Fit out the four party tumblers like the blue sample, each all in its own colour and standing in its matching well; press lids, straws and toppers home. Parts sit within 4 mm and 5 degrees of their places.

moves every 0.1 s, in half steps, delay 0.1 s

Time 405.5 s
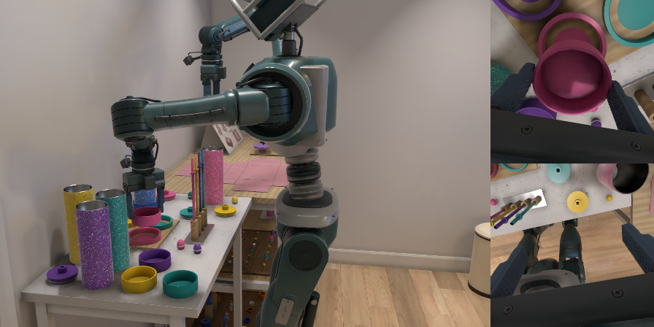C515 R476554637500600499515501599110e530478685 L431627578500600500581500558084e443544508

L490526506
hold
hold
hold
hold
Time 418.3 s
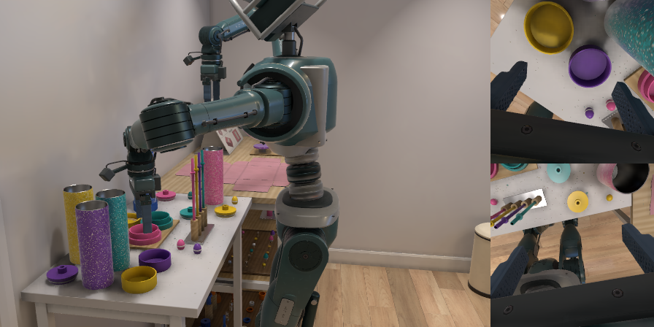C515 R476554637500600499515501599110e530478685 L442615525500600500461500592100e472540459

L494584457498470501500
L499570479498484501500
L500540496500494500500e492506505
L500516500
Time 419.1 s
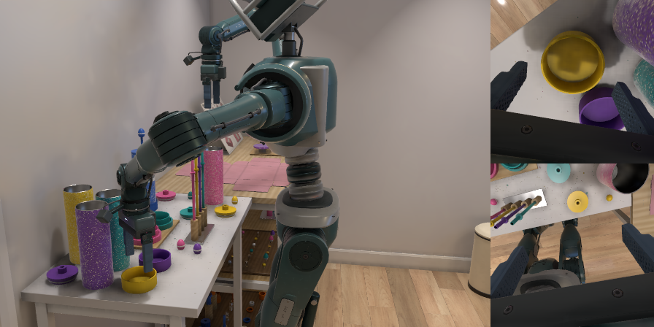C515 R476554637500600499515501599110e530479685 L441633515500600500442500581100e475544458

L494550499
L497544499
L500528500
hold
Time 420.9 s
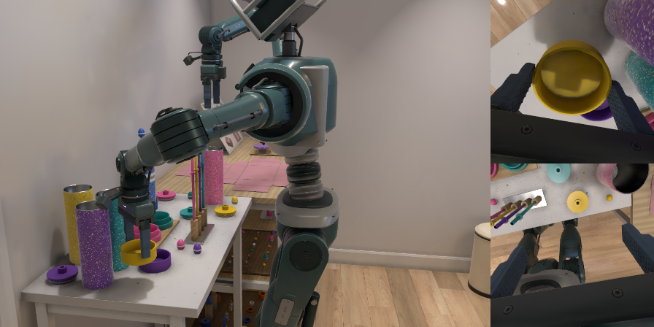C515 R476554637500600499515501599110e530479685 L440623517500600500442500581084e477542456

L511410559
L515430580
L518454595
L520482606500500500500
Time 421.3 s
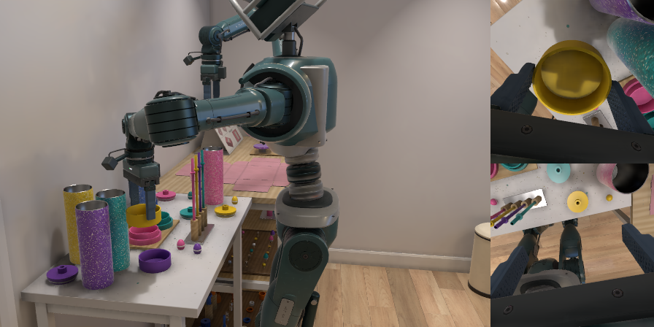C515 R476554637500600499515501599110e530478685 L443604528500600500442500581084e471536460

L519502611
L512516613e425504598
L504520614e432506602
L493522611e442514606
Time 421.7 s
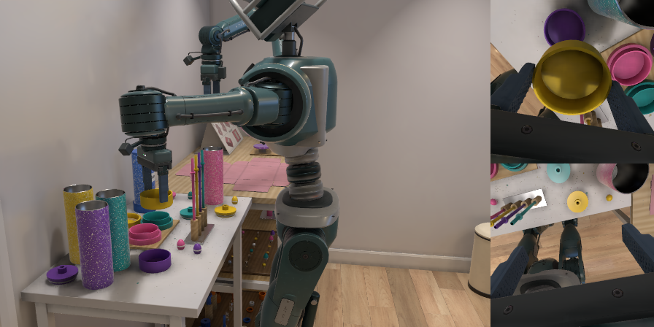C515 R476554637500600500515501599110e530478685 L446603551500600499442501581084e455536478

L481524609e453514605
L466522602e465516605
L453522598
L439522594
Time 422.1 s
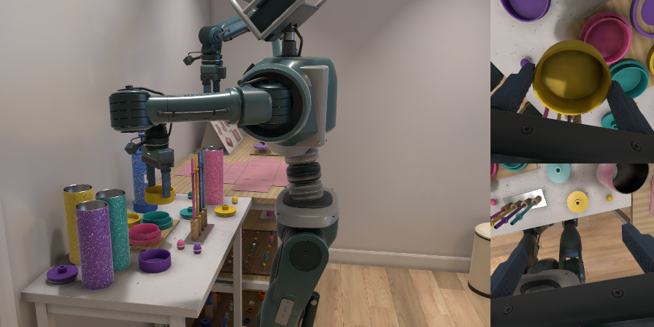C515 R476554637500600499515501599110e530478685 L443608573501600499442501581084e445538500

L429524586
L419522578
L416524572
L414530569
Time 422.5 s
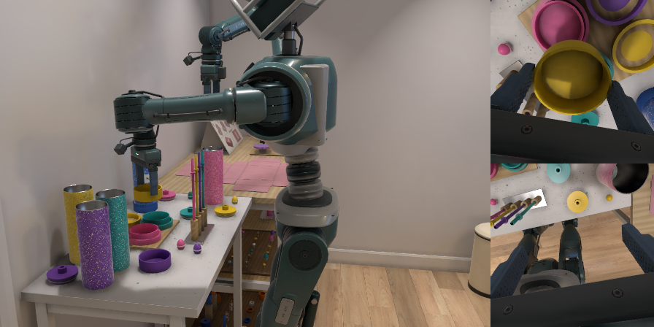C515 R476554637500600499515501599110e530478685 L429613592501600499442501581084e442543520

L417536567
L428546555
L437556547501500502500
L455560531
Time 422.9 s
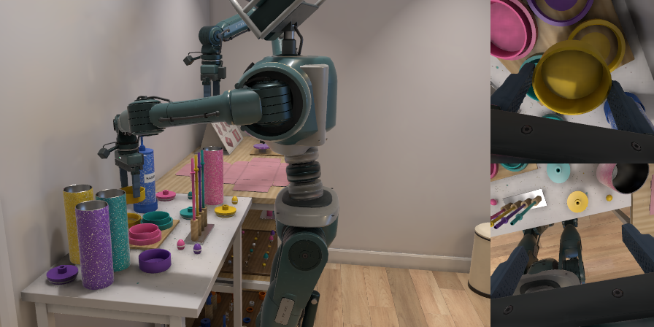C515 R476554637500600499515501599110e530478685 L413620606501600499442501581084e445549540

L474556514
L487540501
hold
hold
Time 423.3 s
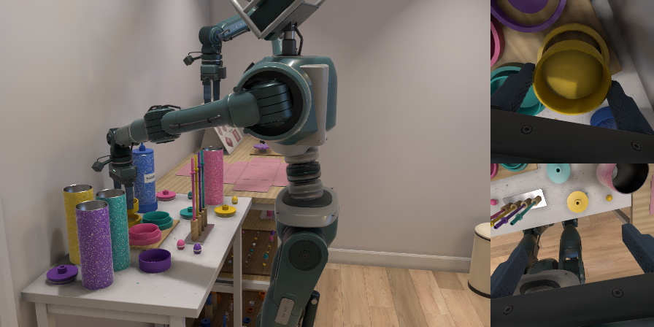C515 R476554637500600499515501599110e530478685 L407631610500600500442500581084e451556553

hold
hold
L497514499
L496528498
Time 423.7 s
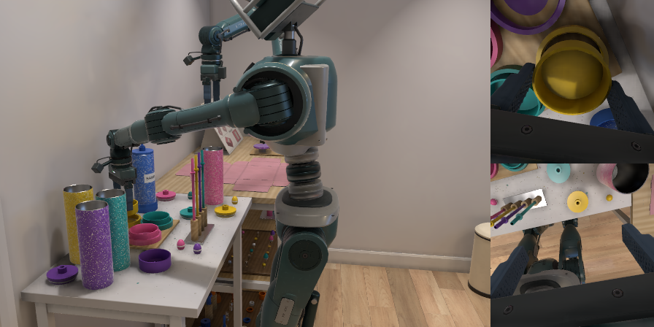C515 R476554637500600499515501599110e530478685 L406632610500600500442500581084e451556553

L499538498
L499538498
L500532500
L500522500
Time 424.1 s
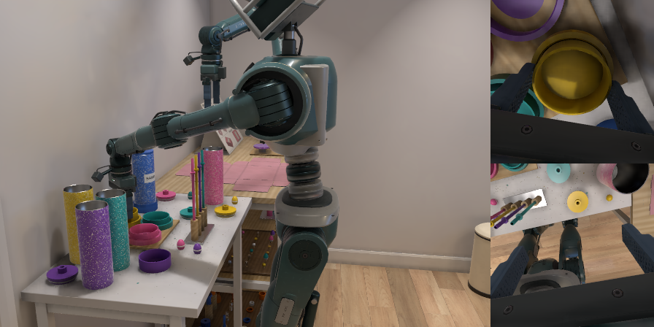C515 R476554637500600499515501599110e530478685 L406639610500600500442500581084e454560557

L500510500
hold
hold
L500500500
hold
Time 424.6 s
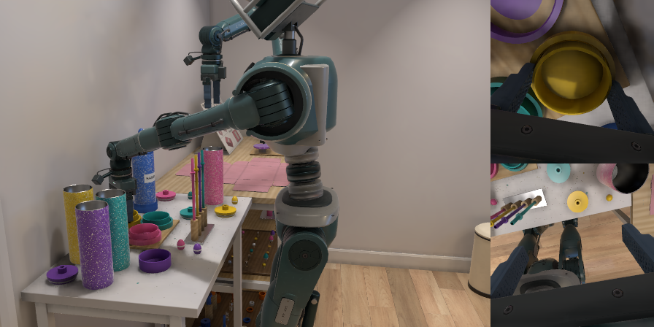C515 R476554637500600499515501599110e530478685 L406640610500600500442500581084e457561560

hold
hold
L500500500500500500514
L500500500500500500510
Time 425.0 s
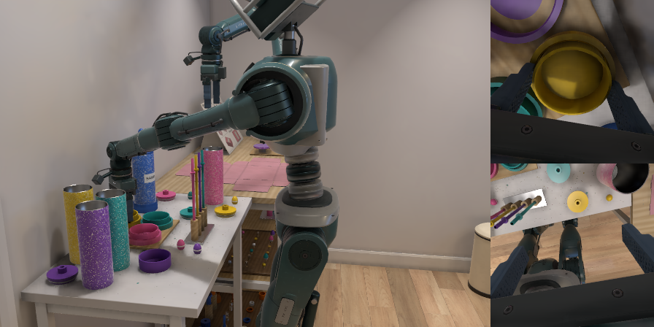C515 R476554637500600499515501599110e530478685 L406640610500600500442500581084e456561560

hold
hold
hold
L498486501
L499466498500500500503
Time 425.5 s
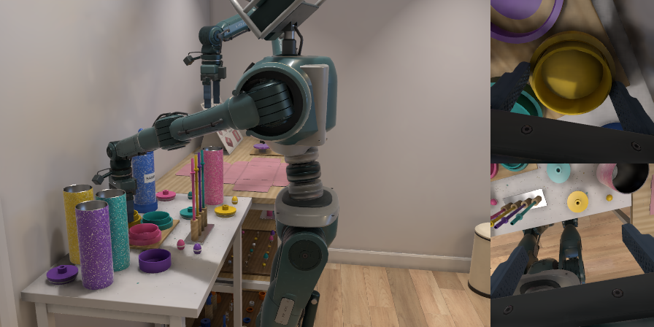C515 R476554637500600499515501599110e530478685 L406640610500600500442500581094e456561559

L500438486
L504418469
L507410448
L512416433
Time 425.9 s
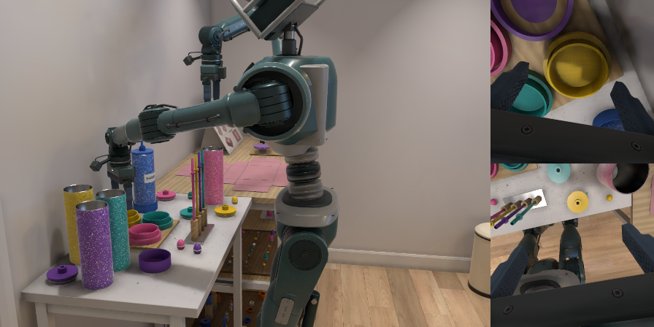C515 R476554637500600499515501599110e530478685 L407627606499600500442500581097e448554548

L513422423
L514426418
L516430414
L515432412
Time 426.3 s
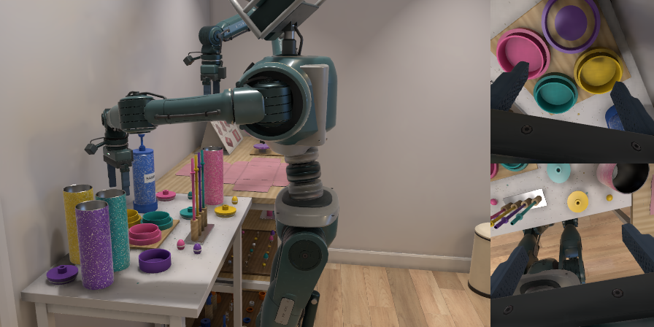C515 R476554637500600499515501599110e530478685 L409611590499600500442500581097e442544526

L515434408
L515436408
L517440407
L515440405
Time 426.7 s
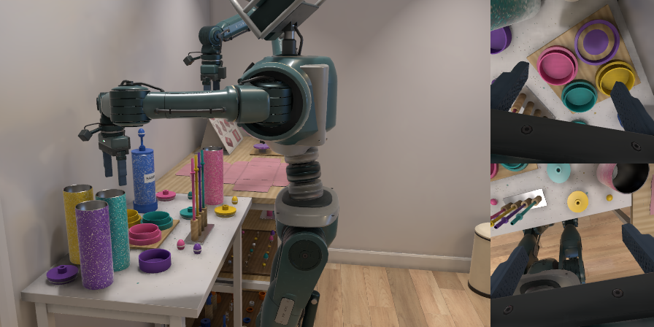C515 R476554637500600499515501599110e530478685 L413598571499600500441500581097e443536505

L517446404
L518452401
L515468408
L512486419
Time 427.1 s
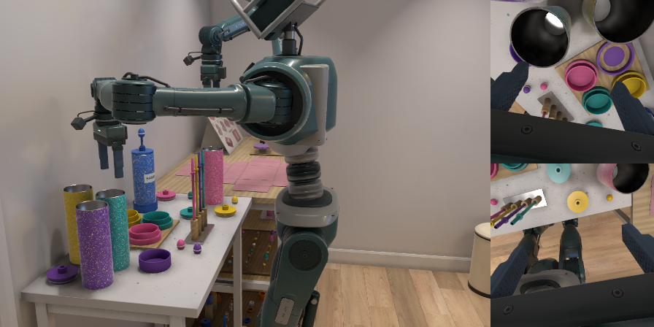C515 R476554637500600499515501599110e530478685 L416587551499600500441500581097e450531487

L509512442
L505528466
L503528486
hold
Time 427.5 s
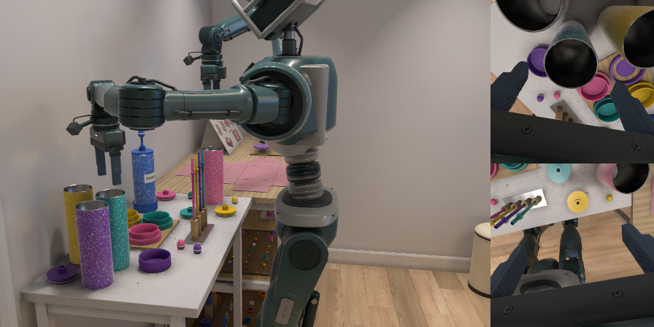C515 R476554637500600499515501599110e530478685 L418590541500600500442500581097e456532476

hold
hold
L498520501e500498500
L498542501e498512501
L499566498e498522501
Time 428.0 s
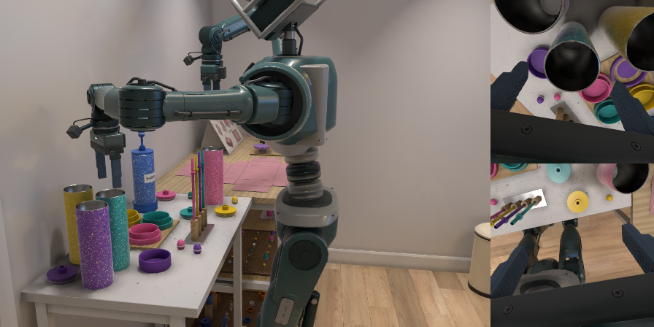C515 R476554637500600499515501599110e530478685 L418592541500600500441500581097e456533476

L500578500
L500570500
L500550500500500500467
L500528500
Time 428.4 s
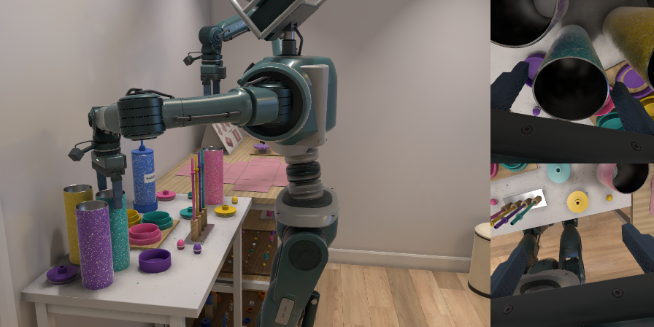C515 R476554637500600499515501599110e530478685 L418606541500600500441500581097e455538477

hold
L500502500
hold
hold
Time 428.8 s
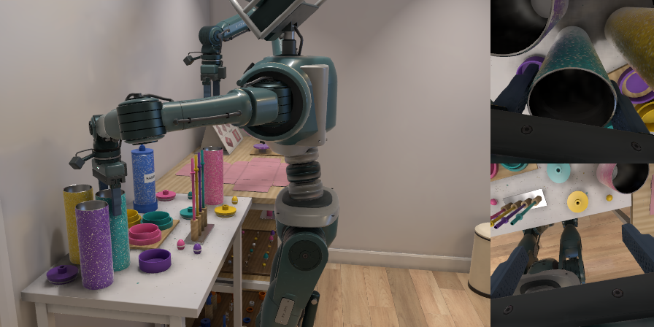C515 R476554637500600499515501599110e530478685 L418609541500600500441500581076e455540477

hold
hold
L501478502500502500500
L501454509500504500500
L504432533501508502500
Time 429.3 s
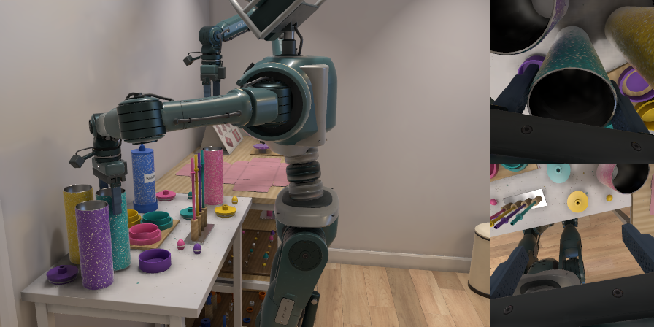C515 R476554637500600499515501599110e530478685 L418607541500600500442500582076e455539477

L513428558500512500500
L520438584500516500500
L524456601500516500500
L526470609500516500500
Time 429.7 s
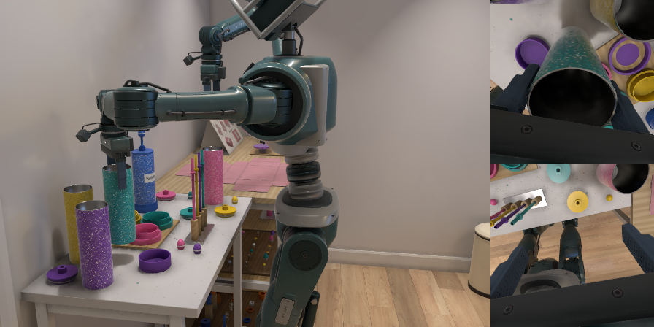C515 R476554637500600499515501599110e530478685 L421594554500600500450500586076e451534483

L526478612500516500500
L526482612501516502500e472484591
L526484609501514502500
L527484610500516500500
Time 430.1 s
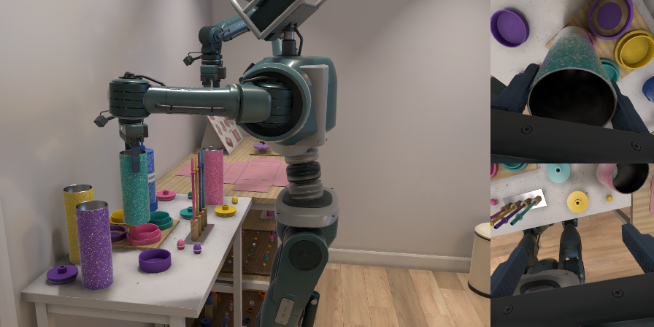C515 R476554637500600499515501599110e530478685 L426590577500600500460500592076e444532501

L526488612502516499500
L524500605502514499500
L524512594500512500500
L517524565501510502500
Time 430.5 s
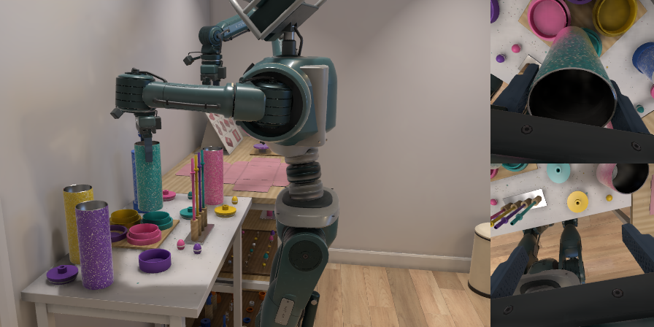C515 R476554637500600499515501599110e530478685 L431589599501600500469501595076e442531522

L507530533
L501524509
hold
L500498500
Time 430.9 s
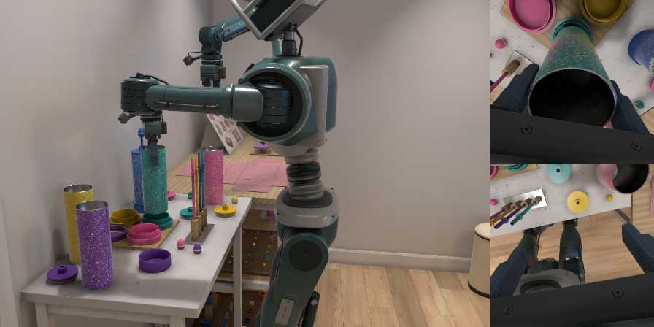C515 R476554637500600499515501599110e530478685 L433594606500600500473500596076e442534531

hold
hold
hold
L500516500
L502536499
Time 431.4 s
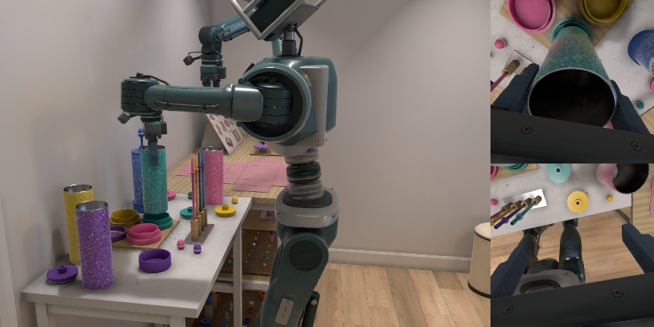C515 R476554637500600499515501599110e530478685 L433594606500600500473500596076e442534531

L502548499
L500548500
L500538500
L500524500
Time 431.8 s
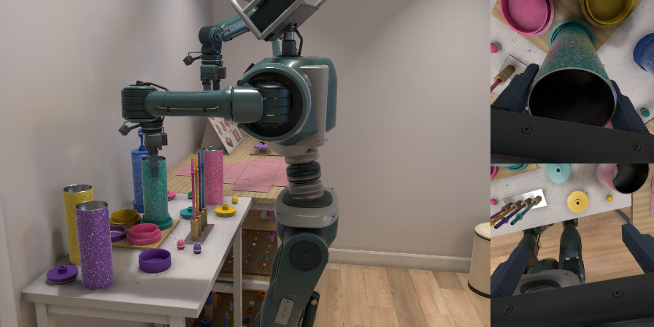C515 R476554637500600499515501599110e530478685 L433604606500600500473500596076e442538532

L500510500
hold
hold
hold
L500498500
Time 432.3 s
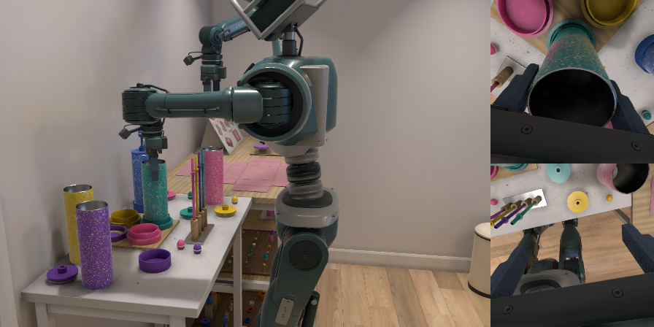C515 R476554637500600499515501599110e530478685 L433605606500600500473500596076e442540532

hold
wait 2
L500502500500500500517
hold
L500500500
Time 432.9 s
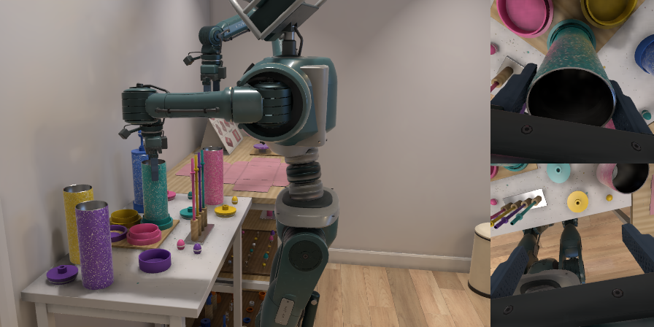C515 R476554637500600499515501599110e530478685 L433606606500600500473500596084e442540532

hold
L500492500
L502476499
L502452499
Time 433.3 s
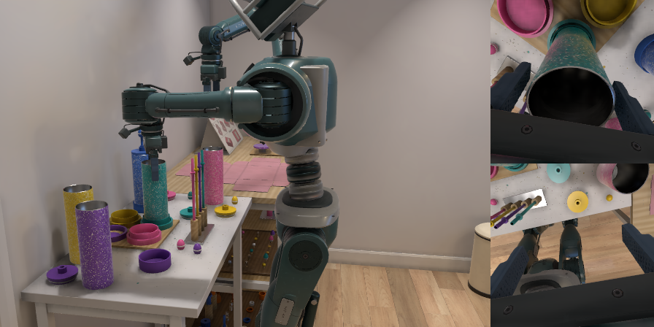C515 R476554637500600499515501599110e530478685 L433605606500600500473500596093e442540532

L501422497
L502406489500500500508
L507418470
L509446447500498500500
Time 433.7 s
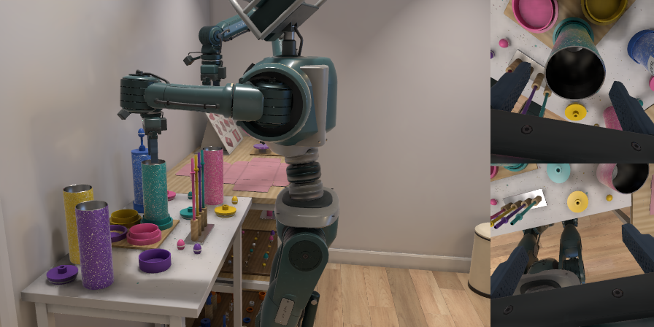C515 R476554637500600499515501599110e530478685 L434589604500600500473500596098e442532530

L512476421
L517502404499496498500
L517522397
L518536394499496498500
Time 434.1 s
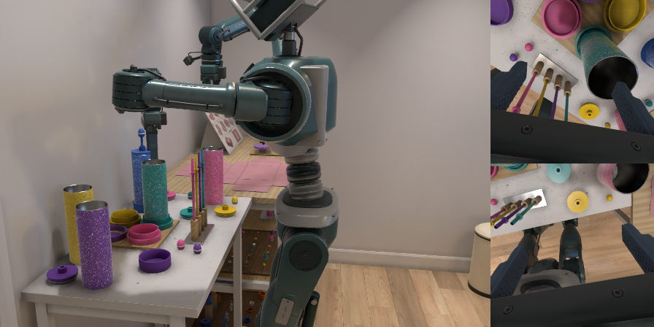C515 R476554637500600499515501599110e530478685 L436585587500600500471500596101e442529515

L517544397
L515548400500496500500
L516554402
L517562407497498499500e536524415
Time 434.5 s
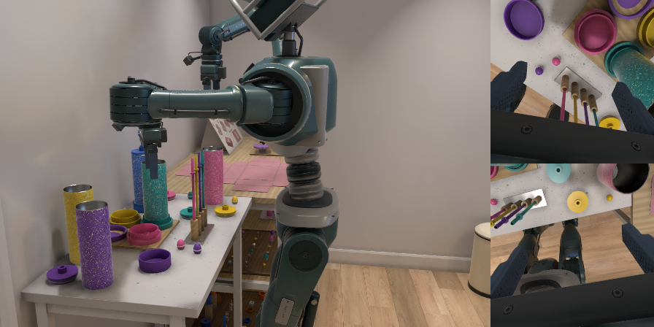C515 R476554637500600499515501599110e530478685 L440594566500600501468499595101e447533494

L515570412497498499500e540524425
L513578420499496498500e541526434
L512586429500496500500
L509592440
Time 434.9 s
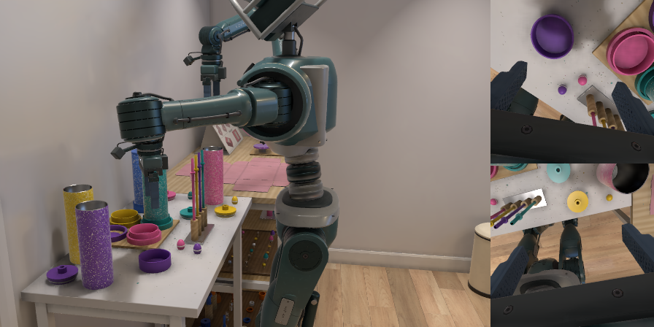C515 R476554637500600499515501599110e530478685 L443609549500600500466500594101e455539478

L507600455498498501500
L504596469497496499500
L501578483
L500552493
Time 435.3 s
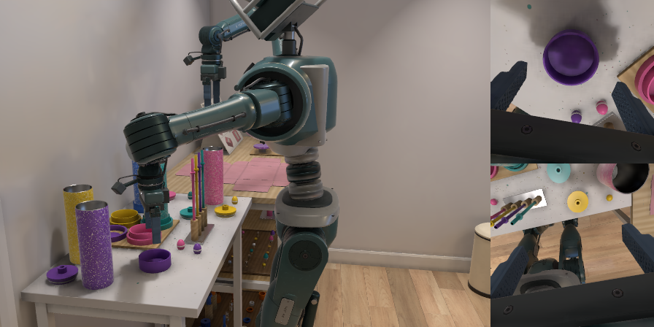C515 R476554637500600499515501599110e530478685 L445628540500600499465501593101e460547472

L501524497501500502500
L500506500
hold
hold
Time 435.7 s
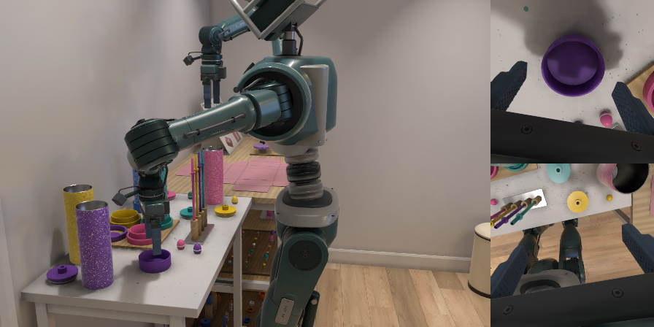C515 R476554637500600499515501599110e530478685 L445633540500600500465500594101e461550472

L499520503
L500540504
L502548503
L501542502
L500528500
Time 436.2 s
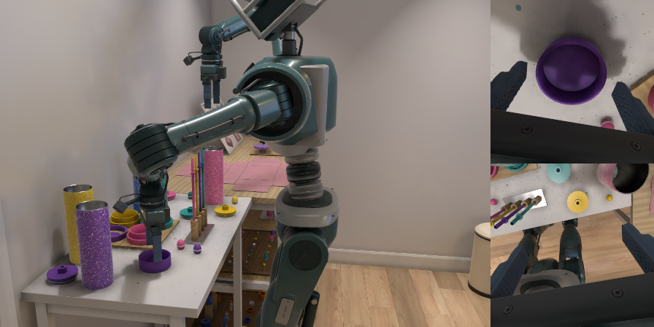C515 R476554637500600499515501599110e530478685 L445640541500600500465500594101e460554474

L500510500
hold
L500498500500500500470
L500500500
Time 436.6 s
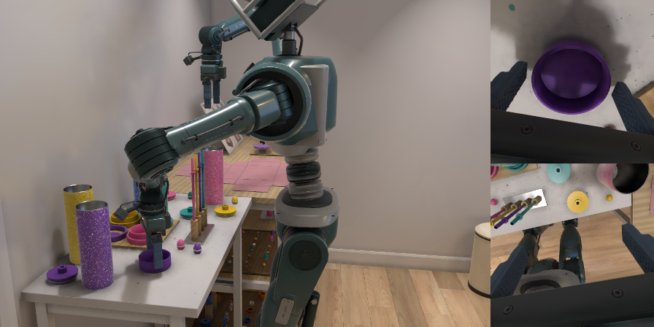C515 R476554637500600499515501599110e530478685 L445643541500600500465500593101e460555475

L500502500
hold
hold
hold
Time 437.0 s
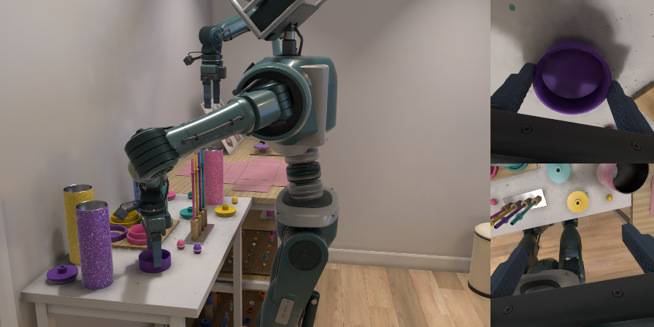C515 R476554637500600499515501599110e530478685 L445643541500600500465500593083e460555475

L497480502
L493456507
L476434525500494500500e483468511
L460426542500488500500
L441432561500480500500
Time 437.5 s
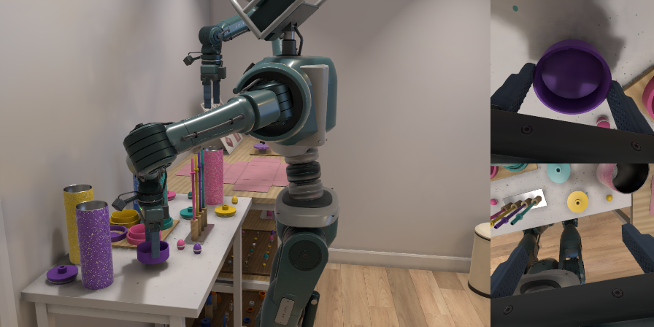C515 R476554636500600499515501599110e530478685 L443635543500600500463500593083e459552475

L434442571500472500500
L428454577500466500500
L424460579501464502500
L424468579501466502500
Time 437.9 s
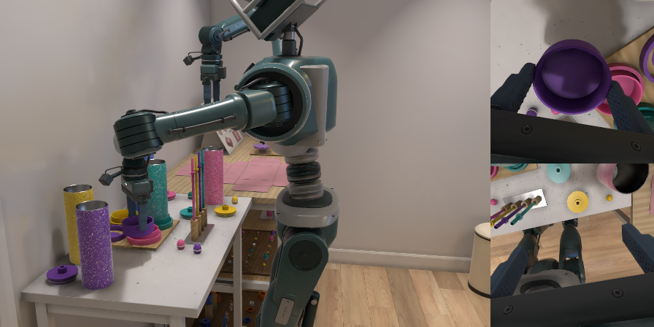C515 R476554637500600499515501599110e530478685 L429623556500600499446501584083e450548487

L423476580501468502500
L423490580500468500500
L425506576501472502500
L436532564501482502500
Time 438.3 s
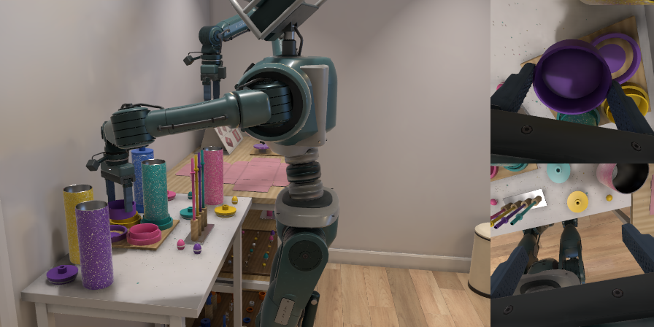C515 R476554637500600499515501599110e530478685 L413618573500600499428501569083e444548506

L450554548
L471562525
L488556510
L496536500
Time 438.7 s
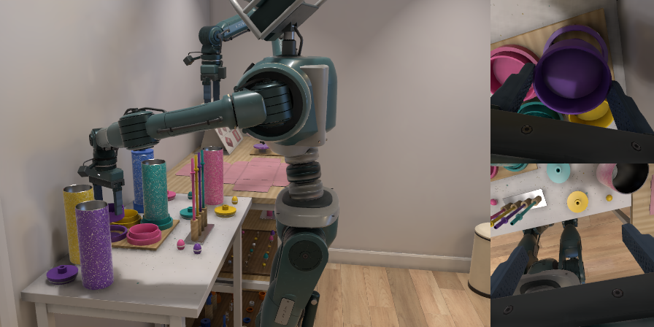C515 R476554637500600499515501599110e530478685 L403627583501600500422501563083e443554523

hold
hold
hold
hold
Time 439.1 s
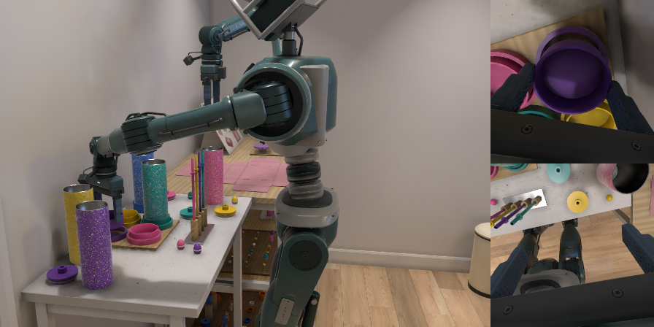C515 R476554637500600499515501599110e530478685 L402632583500600500423500563083e444556524

L502514499
L502528499
L500538500
L500538500
L500530500
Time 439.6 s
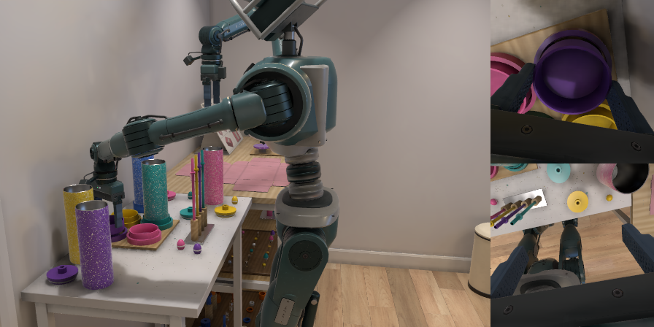C515 R476554637500600499515501599110e530478685 L402636583500600500423500563083e445558526

L500520500
L498508501
hold
hold
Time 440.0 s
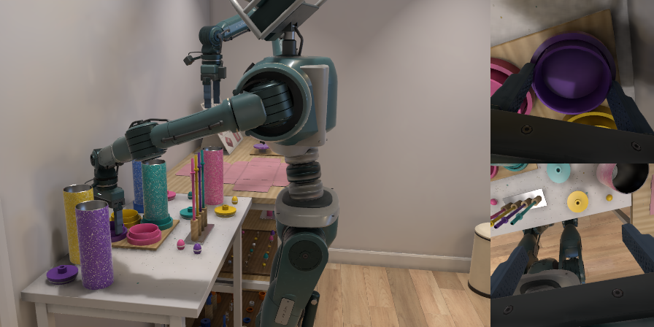C515 R476554637500600499515501599110e530478685 L402640583500600499423500563083e445561527

hold
R499500503
R497498507500502500500
R497498514501504502500
R497496521500506504500e519504504
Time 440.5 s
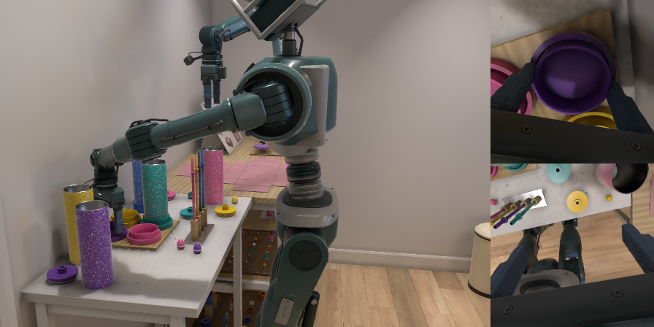C515 R476554637500600499515501599110e530478685 L402640583500600499423500563083e445561527

R497494528500508504500e529504505
R496492535500508504500e533506507
R496492543502510506500e535510511
R498492549500512507500e542512514
